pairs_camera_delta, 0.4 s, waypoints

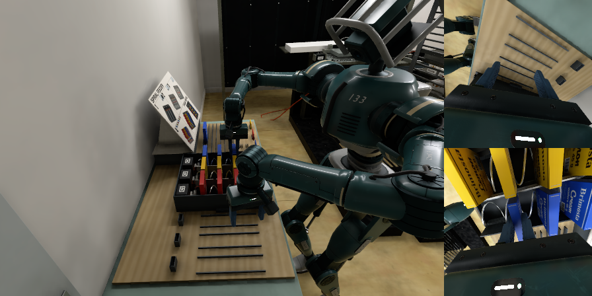R 51 15 986, 5 84 54, -100 4 2, 15. L 72 199 657, 1 81 59, -96 16 -21, 72. Base. Camera 678, -5 -84 -55

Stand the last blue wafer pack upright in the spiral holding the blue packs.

R: position x=+0 y=-2 z=-1 rotation rx=+0.0 ry=+0.0 rz=+0.0 grip=+13 | L: position x=+0 y=+0 z=+0 rotation rx=+0.8 ry=-0.1 rz=+0.5 grip=-1 | base forward=+0 left=+0 turn_left=+0.0
